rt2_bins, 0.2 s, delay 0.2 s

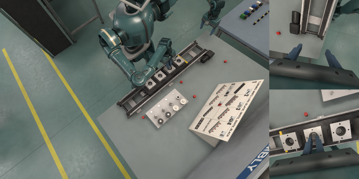R 331 49 1011, 28 0 -96, 0 -100 0, 13. L 320 430 1071, 0 0 -100, -100 0 0, 80. Base. Camera 682 -409 1943, -37 15 -92, 62 77 -13

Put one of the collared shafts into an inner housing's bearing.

0 132 128 127 129 151 128 255 128 128 128 128 128 128 70 128 128 128
